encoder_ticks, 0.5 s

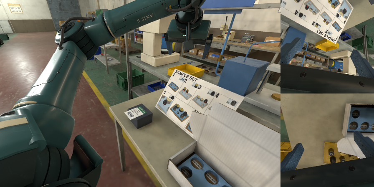R joints 87 44 -61 116 -80 115 -105, 378 -176 316, 0 0 -100, 0 100 0, 110. L joints 119 46 -89 94 -103 93 -119, 563 263 456, 60 18 -78, -27 96 1, 110. Torso joints 443. Base. Head 43 31. Camera 96 60 574, 62 58 -52, 68 -73 0
3034,2544,1357,3373,1142,3358,848,110,3399,2570,1037,3120,871,3103,694,110,443,0,0,2048,2537,2405

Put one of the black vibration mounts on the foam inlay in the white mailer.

3034,2545,1357,3373,1142,3357,847,110,3399,2569,1037,3119,871,3104,695,110,443,5,-7,2055,2536,2405
